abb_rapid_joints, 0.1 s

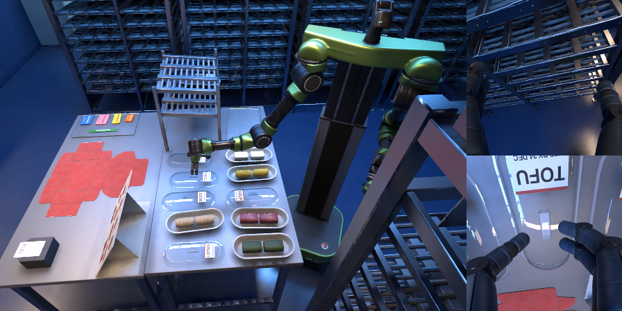R joints 54 27 68 -38 -95 -79, 358 -719 86, 10 -10 -99, 91 41 5, 35, tips 0 -27 145, 12 25 147, -12 25 147. L joints -6 -43 141 11 -46 81, 380 248 204, 73 46 -51, 32 -88 -35, 126, tips 0 75 145, 12 -74 147, -12 -74 147. Torso joints 713. Base. Camera 1326 -91 1289, -67 -27 -69, -37 93 0
T_ROB_R: MoveAbsJ [54.3,27.1,68.2,-38.0,-95.3,-79.3], vmax, fine, tool0;
T_ROB_R: g_MoveTo 34.6;
T_ROB_R: Set_thumb [0.0,-26.5,145.4];
T_ROB_R: Set_index [11.5,25.0,146.5];
T_ROB_R: Set_middle [-11.5,25.4,146.6];
T_ROB_L: MoveAbsJ [-6.1,-43.3,140.5,10.6,-45.6,81.1], vmax, fine, tool0;
T_ROB_L: g_MoveTo 126.1;
T_ROB_L: Set_thumb [0.0,75.2,145.4];
T_ROB_L: Set_index [11.5,-74.1,146.5];
T_ROB_L: Set_middle [-11.5,-74.1,146.5];
Set_torso [712.8];
Set_base [0.0,0.0,0.0];

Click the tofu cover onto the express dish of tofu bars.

T_ROB_R: MoveAbsJ [54.5,28.8,62.3,-37.4,-91.6,-77.3], vmax, fine, tool0;
T_ROB_R: Set_thumb [0.0,-26.6,145.3];
T_ROB_R: Set_index [11.5,25.4,146.6];
T_ROB_R: Set_middle [-11.5,25.3,146.7];
Set_base [0.1,0.0,0.0];
